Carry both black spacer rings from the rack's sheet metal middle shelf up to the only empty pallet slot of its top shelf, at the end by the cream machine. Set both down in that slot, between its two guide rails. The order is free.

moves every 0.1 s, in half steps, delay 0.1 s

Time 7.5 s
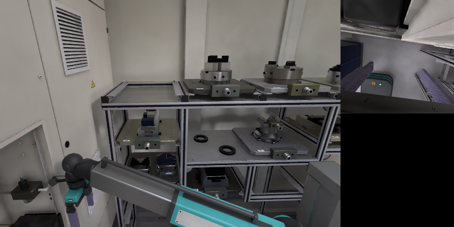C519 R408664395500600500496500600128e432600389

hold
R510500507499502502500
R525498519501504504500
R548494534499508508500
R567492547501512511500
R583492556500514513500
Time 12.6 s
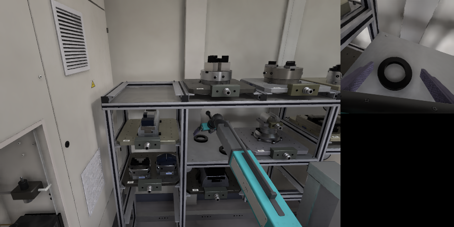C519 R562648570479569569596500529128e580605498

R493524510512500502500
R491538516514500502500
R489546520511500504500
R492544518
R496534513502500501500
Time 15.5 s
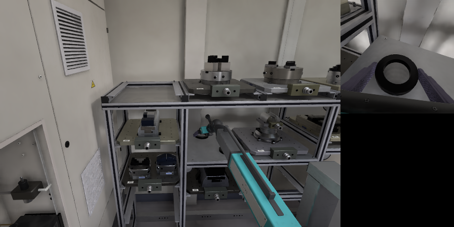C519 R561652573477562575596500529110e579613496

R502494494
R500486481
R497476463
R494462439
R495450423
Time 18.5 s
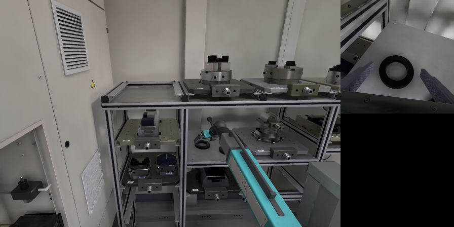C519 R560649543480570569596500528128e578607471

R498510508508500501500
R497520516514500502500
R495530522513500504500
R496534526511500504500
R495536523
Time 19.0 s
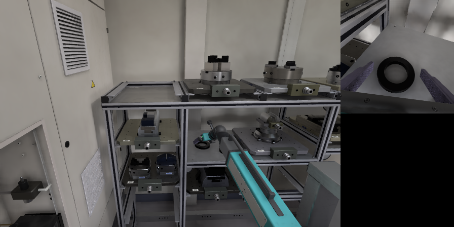C519 R560654547479563574596500528128e578613471

R496530518
R498516508
hold
hold
R500500500
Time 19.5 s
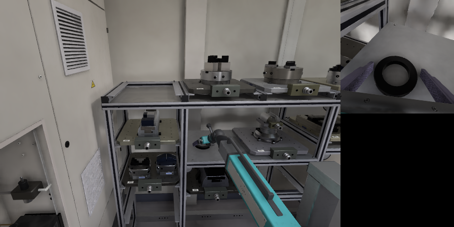C519 R559659550478562576596500528128e578620473

R500502500500500500460
R500500500500500500460
R500500500500500500460
hold
R500500500500500500460
R500500500500500500490
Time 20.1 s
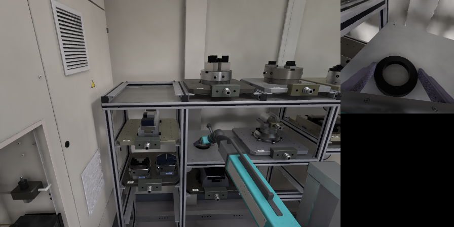C519 R559659550478562576596500528110e578620473

R500500500500500500490
R500500500500500500490
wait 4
R500488500
R501474496
R503458490
R503450484
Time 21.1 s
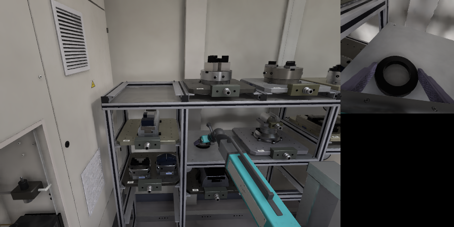C519 R559657550478563575596500528110e578618473

R502462486
hold
hold
hold
R497482482502498501500
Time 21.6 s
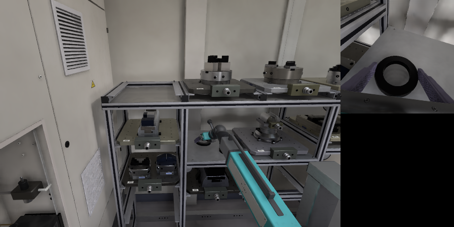C519 R560651548478562575596500528110e578613471

R495468465500494500500
R490452440500490500500
R488440425500486500500
R487432416500484500500
R488426414498484499500
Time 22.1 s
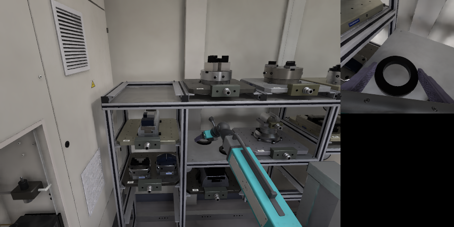C519 R558641535472563573593500536110e580606462

R486424412498484499500
R483424410498484499500
R480426412498482499500
R478428413498482499500
R477426415498484499500
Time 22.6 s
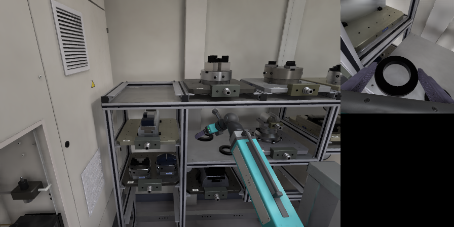C519 R553622511463565566587500549110e582590445

R475424414499484497500
R470422417498484499500
R463422419498484499500
R450422419500484500500
R439426422502486501500
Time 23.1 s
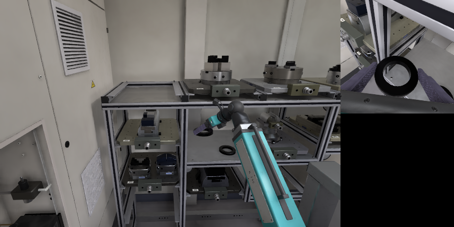C519 R546603489455568559579499561110e581574430

R428432431503486503500
R419436445503486505500
R410438460503488505500
R402442471503490505500
R399442480504490506500
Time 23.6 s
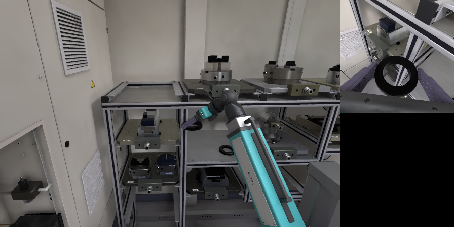C519 R525587474448566555572499569110e570560420

R399442487504490506500
R402442492504492506500
R401442495503492505500
R402440498503492503500
R405436503503494503500
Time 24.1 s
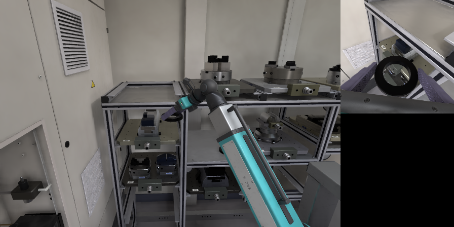C519 R498573472442563552567500574110e550549420

R410430511503496505500
R415424521503496505500
R424422534
R430426547
R434438561
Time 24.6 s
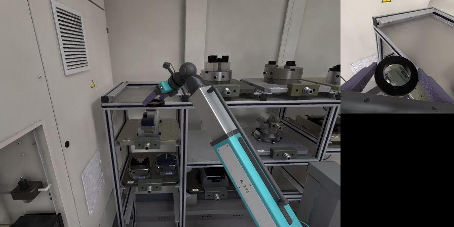C519 R475555478439561551564500576110e531532427

R434452573502500501500
R439466585
R441476592500502500500
R449482595
R452486592500502500500
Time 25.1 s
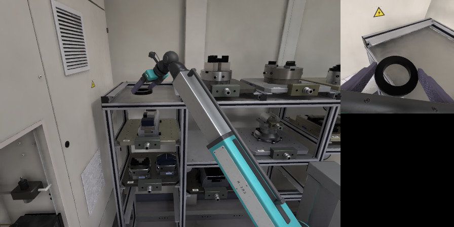C519 R458546500440562551565500576110e514520447

R458500585
R465514577502504501500
R472528562
R479536546
R490538526
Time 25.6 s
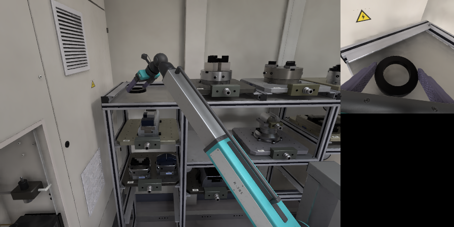C519 R447550520441562552566499575110e501521467

R498536514500500500500
R501526504
R499518502
R500508500
R501502498
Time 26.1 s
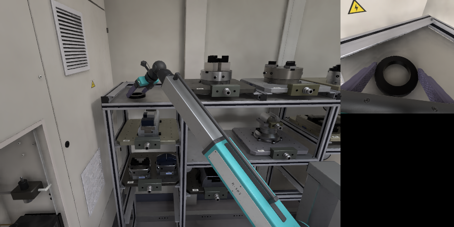C519 R446559524442562552566500575110e500529471

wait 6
R503494497
hold
hold
R501494498
hold
R501498498500500500518
hold
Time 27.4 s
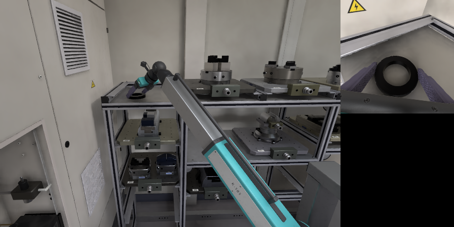C519 R446559524442562552566499575110e500530471

hold
hold
R500502500
hold
R503492497
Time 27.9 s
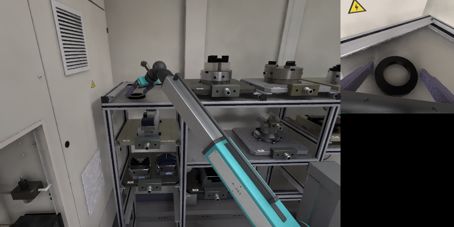C519 R446559524442562552566499575128e500530471

R511474491500502500500
R524458478500504500500
R536450459498506499500
R551452441498510499500
R562464423497514497500
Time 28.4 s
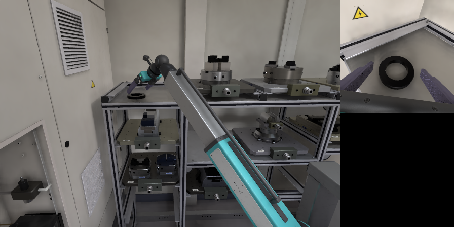C519 R452550517443563554569500572128e503523466

R569482415497518497500
R572498412497520497500
R572514412495520496500
R574524414495520496500
R574534421495520496500
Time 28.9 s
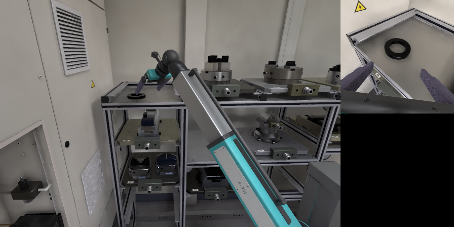C519 R471548495455565561580500560128e514519442

R574546427494520494500
R577556438493520496500
R582562453495518496500
R588568474495516496500
R589570491493514496500
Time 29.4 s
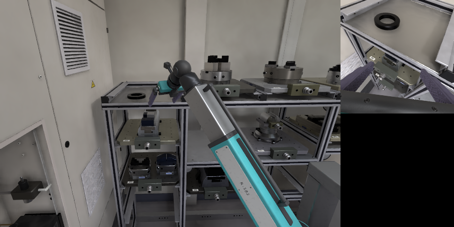C519 R492561478467569565589500545128e525530422

R592570507493514496500
R598572515495512496500
R601570518496510499500
R595564518496510499500
R591558517495510496500
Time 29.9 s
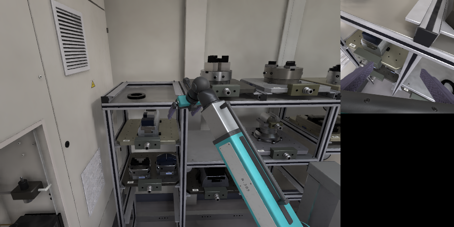C519 R518580481475572565593500536128e543546421

R589558518495510496500
R591558523497508497500
R593558526496508499500
R592558527496508499500
R592560527497508497500
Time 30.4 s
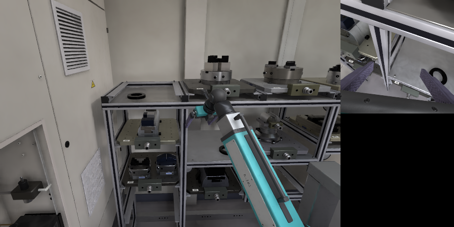C519 R542596487481575564596501528128e561559425

R593564530497508497500
R591562529496510499500
R589562529496508499500
R588562528497508497500
R586562532497508497500
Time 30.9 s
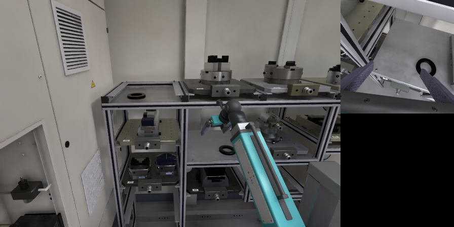C519 R566612495486577562598500522128e578573431

R586564538496508499500
R586566545496508499500
R582568545496508499500
R577568548499508497500
R571566554499506497500
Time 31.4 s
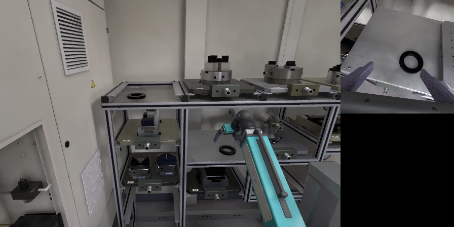C519 R589630506490579560599500516128e594586440

R557564558498506499500
R539560561
R520552555
R506542546
R501526530501502498500
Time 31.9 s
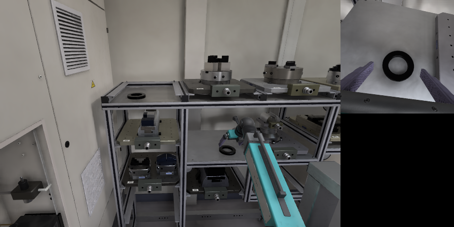C519 R600646521492580560599500513128e604598454

R500510515
hold
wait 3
R498500499
hold
hold
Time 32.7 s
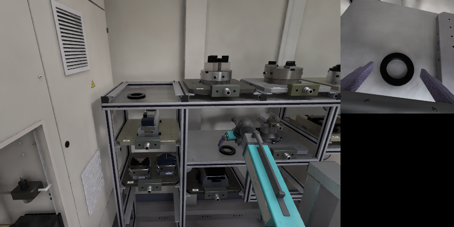C519 R600649523493580560599500512128e603601458

hold
R499516510
R500530519
R499540523
R496542520
R497536516
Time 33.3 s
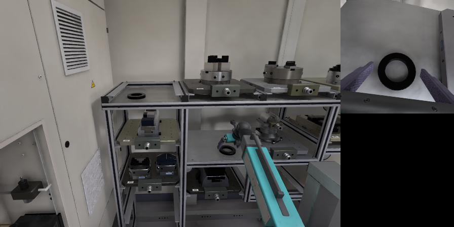C519 R600655527493580560599500512128e603605461

R498526512
R499514508
hold
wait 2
R501500498500500500460
R501500498500500500460
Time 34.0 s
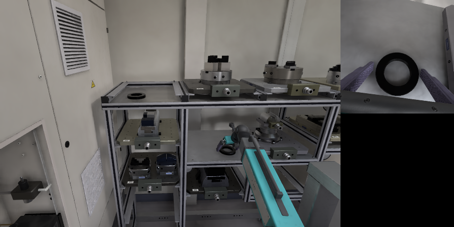C519 R600660529493580560599500512128e603610463

R500500500500500500460
hold
hold
R498500499500500500490
R498500499500500500490
R498500499500500500490
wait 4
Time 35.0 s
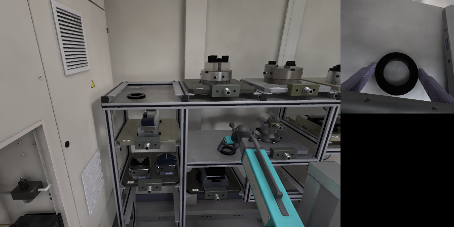C519 R600660529493580560599499512114e603611463

R498500499500500500514
R498500499500500500510
hold
hold
R502498501500504500500
R502498501500512500506
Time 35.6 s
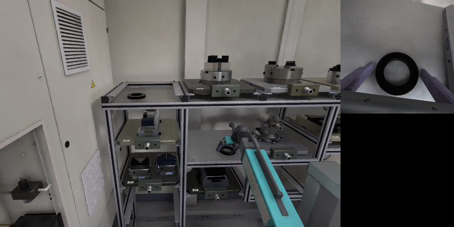C519 R600660529493580560599500511127e603611463

R500498500500518500500
R501500498500522500500
R502500501500518500500
hold
hold
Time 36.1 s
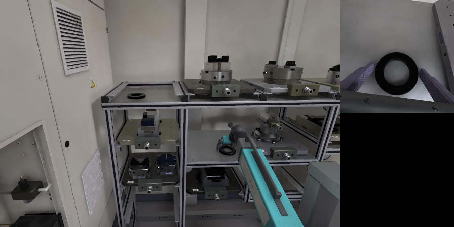C519 R600660529502580560600500496124e598610463

hold
R501500498500500500460
R500500500500500500460
R500500500500500500460
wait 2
R500498500500500500460
R500498500500500500490
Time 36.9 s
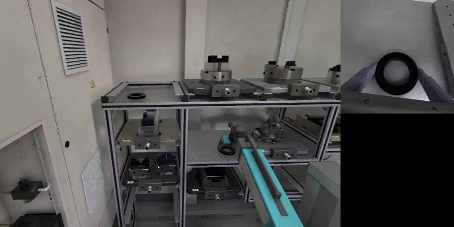C519 R600660529502580560600500496110e598610463

R500498500500500500490
R500498500500500500490
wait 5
R500486500
R501472498
R501456490
R502446482
R500460485
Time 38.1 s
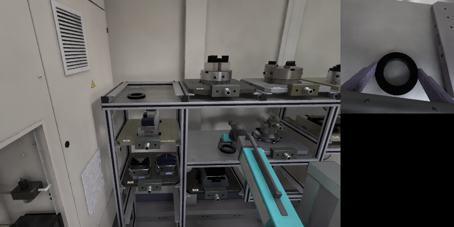C519 R600656529502580560600500496110e598607463

hold
hold
hold
R485484487500498500500
R471472474500496500500
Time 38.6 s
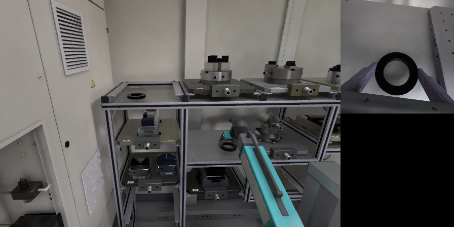C519 R601651527502580560600500496110e598603461

R452456461502494501500
R439448453502492501500
R432444444502492501500
R427442439500492500500
R426436436500490500500
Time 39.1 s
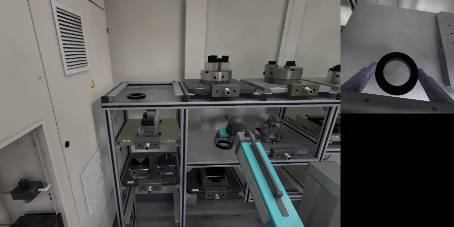C519 R588641517499580560600500502110e590595452

R423432438502490501500
R425432438502490501500
R423434438500490500500
R423434438500490500500
R423432438502490501500
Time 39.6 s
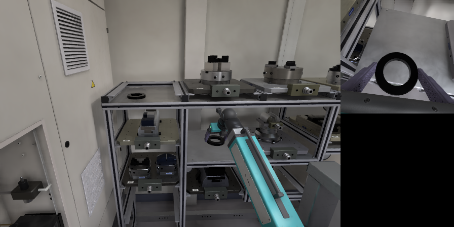C519 R568625500494580560599499510110e576582438

R423430438502490501500
R421430439499490502500
R417430444499488502500
R413430449502488501500
R413432451502490501500
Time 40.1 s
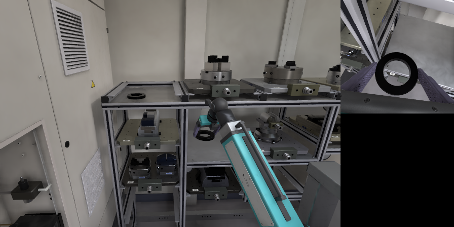C519 R548608484489580559598500519110e563568426

R412434453500490500500
R409434462499488502500
R404430473501488503500
R403428481504490501500
R406426486502490501500
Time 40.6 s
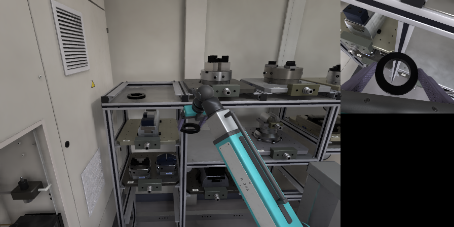C519 R524591474484580558596500528110e546553419

R406426491501488503500
R408424493503488503500
R409424496504490501500
R410424498502488501500
R413422508501488503500
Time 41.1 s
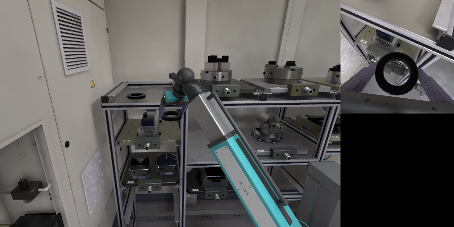C519 R499572471478579557593499536110e526535419

R422420521501486503500
R436424534500486500500
R455430549500484500500
R474442574502484501500
R492452596502482501500
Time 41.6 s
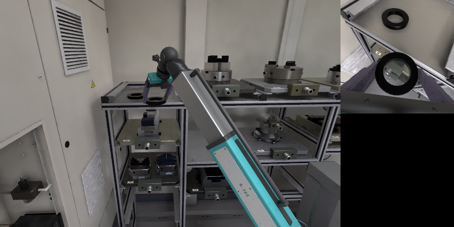C519 R480553478471580553588499548110e512516429

R501464608500482500500
R505470609500482500500
R505484602502484501500
R506500592502486501500
R505524575502490501500
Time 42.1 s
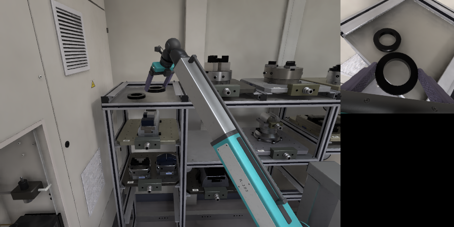C519 R479546506463580547578500562110e516507458

R505542556502494501500
R501548530502496501500
R501542511
R500532500
R499520496500500500500
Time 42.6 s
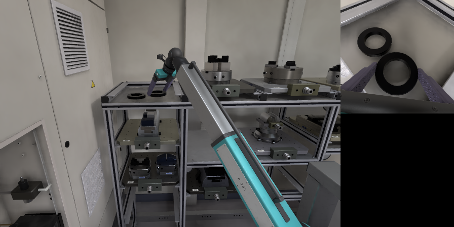C519 R479556519460580545574500567110e518517471

R499510496
R501502496
hold
hold
hold
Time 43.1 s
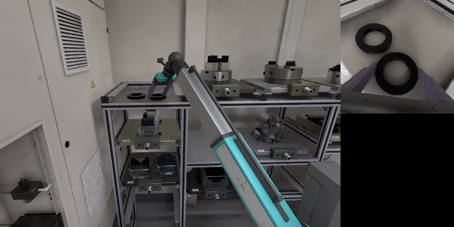C519 R479560519460580545574500567110e518520471

R501500498500500500518
hold
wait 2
R500502500
hold
R500498500
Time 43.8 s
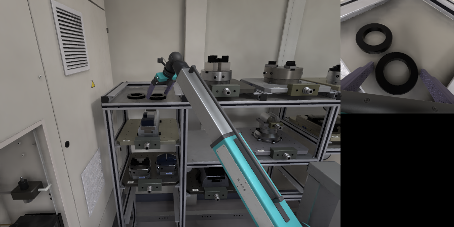C519 R479560519459580545574500567128e518520471

R503484497
R507468492500498500500
R510450489503496503500
R513432487506492506500
R511418487510486509500
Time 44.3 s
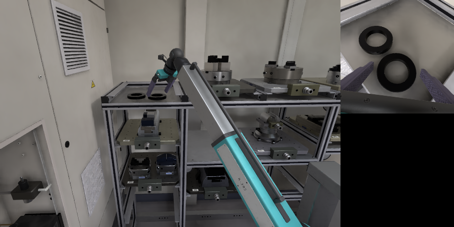C519 R481554517458579545573500568128e520515470

R506410487511482512500
R502414488512482514500
R499426489512482514500
R501444492509486511500
R502460494506490508500
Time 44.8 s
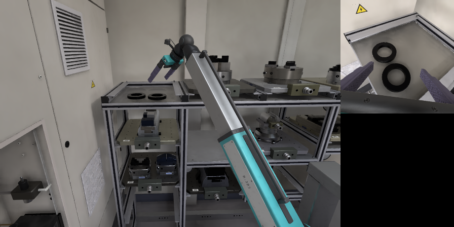C519 R482532514444569545562500578128e530502467

R501478496504494506500
R501492498
R500500500500500500500
hold
hold
